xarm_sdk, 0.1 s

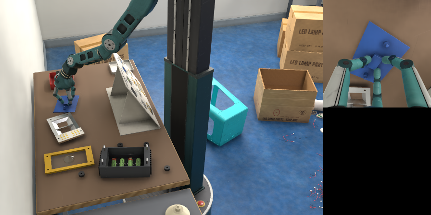R 333 -410 19, 0 0 -100, -78 62 0, 29, tips 0 -25 152, 19 11 152, -19 11 151. Base. Camera 988 1107 1117, -53 -62 -58, -76 65 0
arm.set_servo_cartesian([332.9, -410.2, 19.3, -179.7, 0.1, -128.5])
arm.set_gripper_position(170)
arm.move_thumb(0.0, -25.0, 152.2)
arm.move_index(19.3, 11.2, 151.6)
arm.move_middle(-18.9, 10.9, 151.5)
base.move(0.0, 0.0, 0.0)

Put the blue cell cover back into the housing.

arm.set_servo_cartesian([333.0, -410.8, 32.5, -179.8, 0.0, -128.5])
arm.set_gripper_position(85)
arm.move_thumb(0.0, -16.1, 148.9)
arm.move_index(12.0, 6.9, 148.1)
arm.move_middle(-12.2, 6.1, 148.6)
